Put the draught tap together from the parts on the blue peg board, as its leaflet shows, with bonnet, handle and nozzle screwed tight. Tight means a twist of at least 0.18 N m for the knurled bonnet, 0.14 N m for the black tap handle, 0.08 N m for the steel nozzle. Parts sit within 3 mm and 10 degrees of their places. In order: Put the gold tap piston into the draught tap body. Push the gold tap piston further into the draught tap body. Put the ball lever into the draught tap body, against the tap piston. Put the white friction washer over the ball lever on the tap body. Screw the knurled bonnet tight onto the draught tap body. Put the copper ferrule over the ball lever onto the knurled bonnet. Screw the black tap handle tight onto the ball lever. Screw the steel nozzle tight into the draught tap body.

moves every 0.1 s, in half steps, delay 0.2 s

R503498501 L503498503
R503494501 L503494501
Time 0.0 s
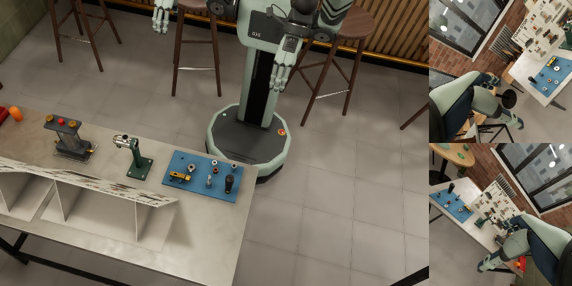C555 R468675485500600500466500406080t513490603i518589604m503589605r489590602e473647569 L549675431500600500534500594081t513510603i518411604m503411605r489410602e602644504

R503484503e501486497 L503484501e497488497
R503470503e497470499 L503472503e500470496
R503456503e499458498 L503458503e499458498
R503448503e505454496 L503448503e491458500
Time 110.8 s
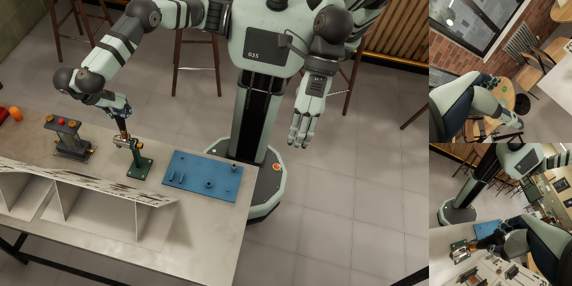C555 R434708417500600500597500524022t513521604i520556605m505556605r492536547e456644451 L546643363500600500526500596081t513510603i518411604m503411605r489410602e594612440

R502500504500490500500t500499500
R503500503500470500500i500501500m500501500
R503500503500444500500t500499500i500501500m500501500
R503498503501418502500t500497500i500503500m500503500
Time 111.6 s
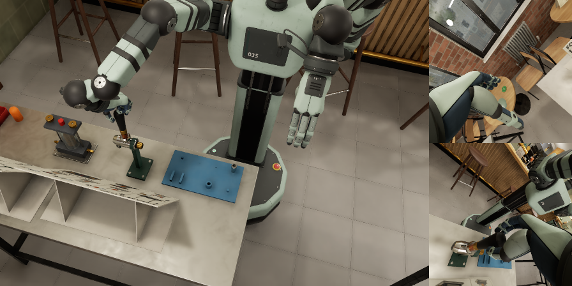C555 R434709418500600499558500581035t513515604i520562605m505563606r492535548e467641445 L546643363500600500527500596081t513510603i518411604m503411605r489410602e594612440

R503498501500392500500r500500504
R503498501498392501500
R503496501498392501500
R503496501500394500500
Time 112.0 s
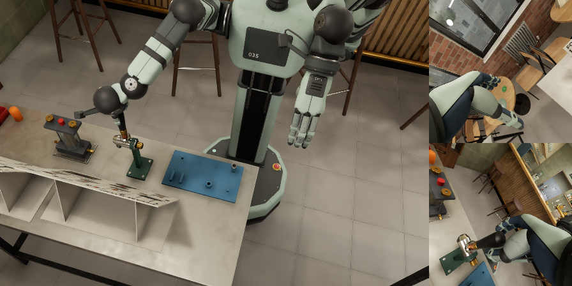C555 R434708418501600500481500598041t513513604i520565605m505566606r492534554e485635443 L546643363500600500527500596081t513510603i518411604m503411605r489410602e594612440

R503500501500394500500e560466530
R503500501498392501500e524454549
R501498502498392501500e496446559
R499498503498392501500
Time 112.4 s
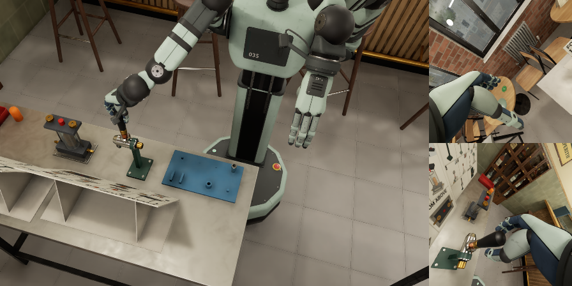C555 R435708418502600501416501555041t513512604i520565605m505566606r492534555e502627448 L546643363500600500527500596081t513510603i518411604m503411605r489410602e594612440

R501498502498392501500
R501498502500392500500
R502498499500392500500e444472551
R500500500498390501500
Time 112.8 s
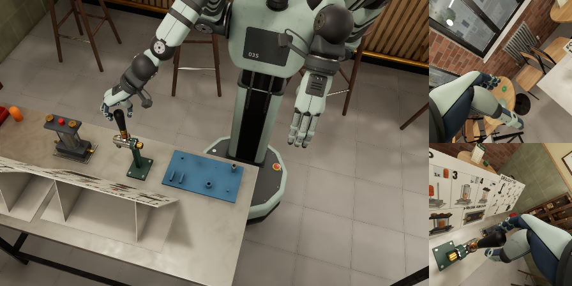C555 R435708418501600501403501477041t513512604i520565605m505566606r492534555e501616460 L546643364500600500527500596081t513510603i518411604m503411605r489410602e594612440

R499498503498392501500
R498498505498392501500
R500500504500390500500
R500500504500390500500
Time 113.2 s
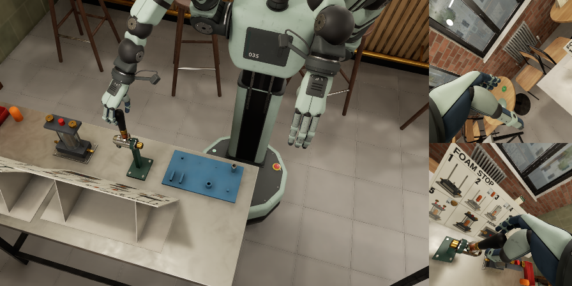C555 R434708418500600501449501414041t513512604i520565605m505566606r492534555e485611473 L546643363500600500527500596081t513510603i518411604m503411605r489410602e594612440

R502498504500390500500
R502498504500392500500m500499500
R502500504500392500500
R501500502500392500500
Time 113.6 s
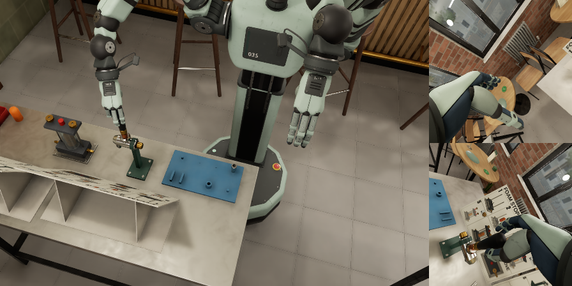C555 R434708418499600500528501404041t513512604i520565605m505566606r492534555e464616480 L546643364500600500527500596081t513510603i518411604m503411605r489410602e594612440

R501498502500392500500
R503498503500392500500
R503498503500392500500
R502498504500392500500e455588468
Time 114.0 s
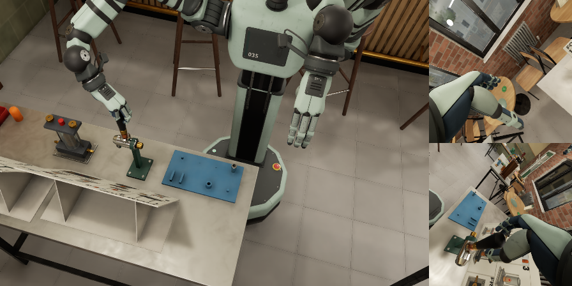C555 R434708417499600500589500454040t513512604i520565605m505566606r492534555e450629476 L546643363500600500527500596081t513510603i518411604m503411605r489410602e594612440

R500500504500394500500
R502498504501394502500
R502498504501392502500e525522443
R504498500503392501500e548494437
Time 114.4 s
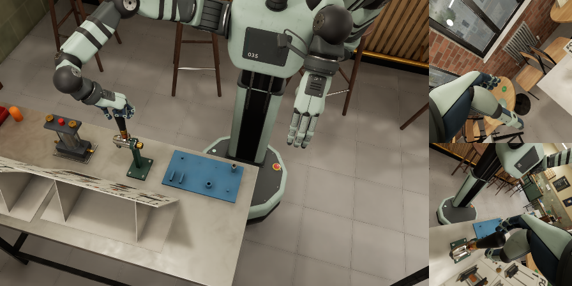C555 R434709417500600498595500532040t513512604i520566605m505566606r492534555e441646469 L546643363500600500527500596081t513510603i518411604m503411605r489410602e594612440

R506496499503394501500e564480437
R507496501500410500500e566476447
R503496503500430500500e558480459
R502498504500460500500
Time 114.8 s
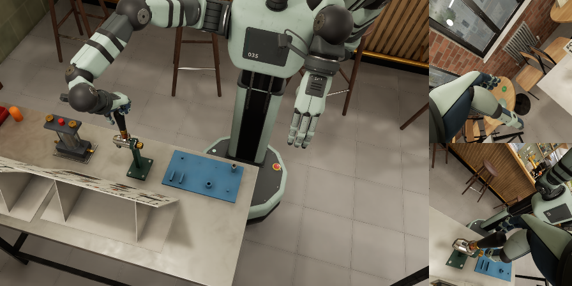C555 R434709417500600499544500590040t513512604i520565605m505566606r492534555e449646456 L546643363500600500527500596081t513510603i518411604m503411605r489410602e594612440

hold
hold
R502500504
Rt500502500i500498500m500498500
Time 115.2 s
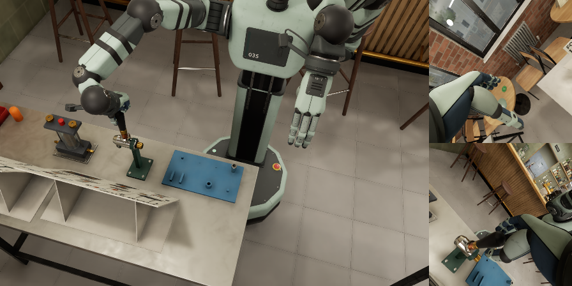C555 R434708417501600500521500598040t513512604i520565605m505566606r492534555e457643451 L546643364500600500527500596081t513510603i518411604m503411605r489410602e594612440

R504498505500502500500t500505500i500495500m500495500
R504498505500504500500i500495500m500495500e505498496
R504498505500504500500t500504500i500495500m500494500e507496497
R503498503499504503500t500504500i500495500m500494500e505498498
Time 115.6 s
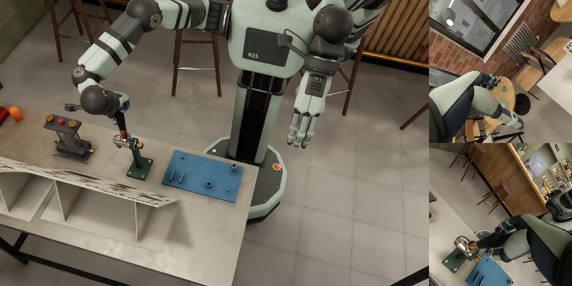C555 R434708418501600500522500598034t513515604i520562605m505562606r492534555e457643451 L546643363500600500527500596081t513510603i518411604m503411605r489410602e594612440

R502498504498508501500t500504500i500495500m500494500e498502501
R501498502500514500500t500504500i500495500m500497500
R501498502500534500500t500499500i500494500m500500499
R501498502500556500500t500504499i499497499m500496498
